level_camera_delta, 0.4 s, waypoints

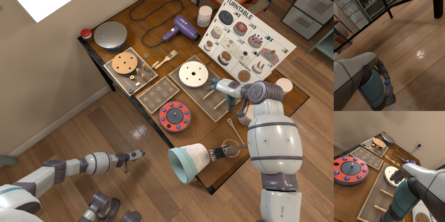R 239 792 345, 0 100 0, -61 0 80, 119, tips 21 -14 151, 30 130 153, 6 130 154. L -261 1619 166, 0 100 0, -85 0 -53, 6, tips 25 -38 133, 27 -75 135, 9 -54 83. Base. Camera 1695, -1 94 34, 100 1 0

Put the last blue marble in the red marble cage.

R500500499500501500500t501500500i500500500m500500500 L490420500499500500497t500497499i500502499m500500500 B500500500
